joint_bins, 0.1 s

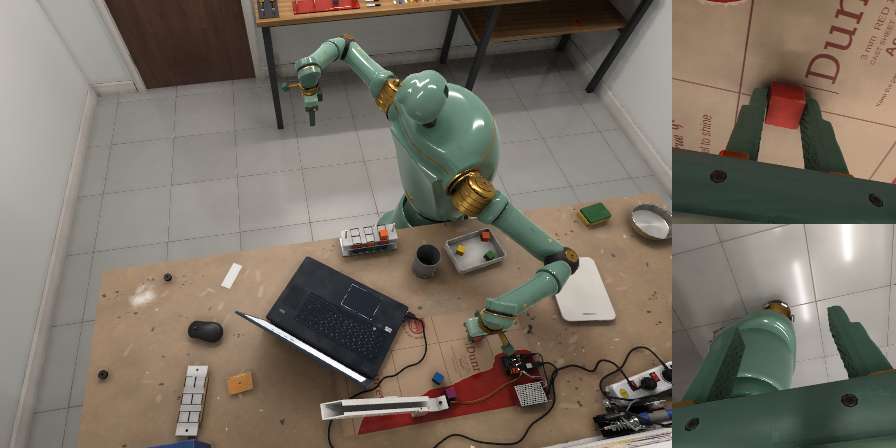R joints 137 88 -96 128 -126 134 9, 399 -389 911, 0 0 -100, -29 -96 0, 68. L joints 133 124 -106 119 123 -124 -67, 284 567 784, 0 0 -100, 96 -27 0, 28. Torso joints 142. Base. Camera 838 717 2036, -23 -47 -85, -90 44 0

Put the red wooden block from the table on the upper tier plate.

128 128 128 128 128 128 128 158 127 129 129 128 129 128 128 0 128 128 128 128
